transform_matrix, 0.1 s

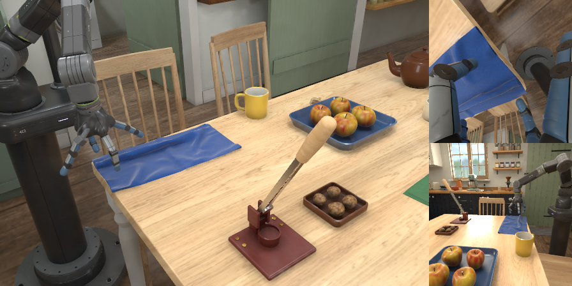R 479 125 49, -2 9 -100, -99 -10 1, 103, tips 0 -63 147, 114 0 129, 0 56 147, -114 0 129. Camera 1381 -106 603, -72 47 -51, 56 82 -4
matrix: 0.098 -0.995 -0.021 0.479 -0.991 -0.100 0.087 0.125 -0.089 0.012 -0.996 0.049; gripper: 0.103; thumb: 0.000 -0.063 0.147; index: 0.114 0.000 0.129; middle: 0.000 0.056 0.147; ring: -0.114 0.000 0.129

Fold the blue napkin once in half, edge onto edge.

matrix: 0.079 -0.996 -0.039 0.464 -0.992 -0.082 0.091 0.123 -0.094 0.031 -0.995 0.047; gripper: 0.087; thumb: 0.000 -0.056 0.147; index: 0.114 0.000 0.130; middle: 0.000 0.044 0.147; ring: -0.114 0.000 0.130
